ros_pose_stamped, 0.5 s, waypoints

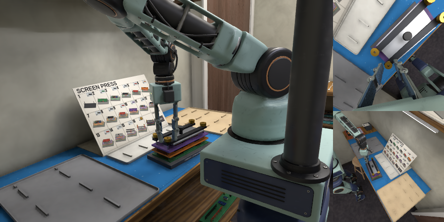R 357 -52 115, 0 1 -100, -59 -81 0, 37. Base. Camera -140 562 430, 60 -75 -28, -79 -62 -5
pose: {position: {x: 0.3574, y: -0.0522, z: 0.1153}, orientation: {x: -0.951, y: 0.309, z: 0.001, w: 0.002}}
gripper: {position: 0.0374}
base: {forward: 0.0000, left: 0.0000, turn_left: 0.000}

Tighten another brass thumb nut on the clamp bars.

pose: {position: {x: 0.3577, y: -0.0563, z: 0.1293}, orientation: {x: -0.999, y: -0.033, z: -0.001, w: -0.001}}
